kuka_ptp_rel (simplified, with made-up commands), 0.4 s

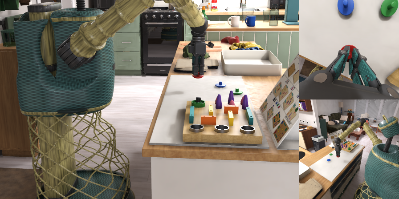R joints 128 24 56 114 -62 -64 60, 623 4 113, 0 1 -100, 23 -97 -1, 11. Torso joints 505. Base. Camera 577 -1916 562, -10 95 -30, 100 10 -2

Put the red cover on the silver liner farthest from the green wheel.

PTP_REL {A1 2.10, A2 11.26, A3 -3.80, A4 -0.47, A5 -1.65, A6 -4.57, A7 -10.49}
GRIP(0.0)
SET_torso({t1 -0.9})
